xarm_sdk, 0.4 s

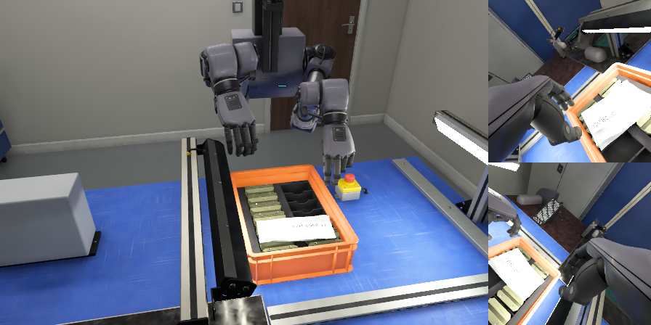R 691 -147 1208, -1 5 -100, 96 28 0, 30, tips 15 25 124, 22 69 125, 5 69 125, -13 69 121, -33 70 110. L 693 76 1105, 0 0 -100, -99 11 0, 41, tips 15 -18 124, 23 -75 125, 5 -75 125, -11 -40 66, -27 -38 59. Base. Camera 1476 -208 1645, -85 6 -53, 8 100 -2
right.set_servo_cartesian([690.6, -146.7, 1207.7, 180.0, -3.1, 106.0])
right.set_gripper_position(262)
right.move_thumb(15.0, 24.7, 124.1)
right.move_index(22.5, 69.3, 125.2)
right.move_middle(5.0, 69.2, 125.1)
right.move_ring(-12.8, 69.3, 121.3)
right.move_little(-32.8, 69.8, 109.7)
left.set_servo_cartesian([693.1, 76.3, 1105.1, 179.8, 0.1, -96.2])
left.set_gripper_position(367)
left.move_thumb(14.9, -18.5, 124.3)
left.move_index(23.0, -74.9, 125.4)
left.move_middle(5.0, -75.0, 124.9)
left.move_ring(-11.3, -39.8, 65.6)
left.move_little(-27.1, -37.8, 59.4)
base.move(0.0, 0.0, 0.0)

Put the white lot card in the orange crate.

finish()
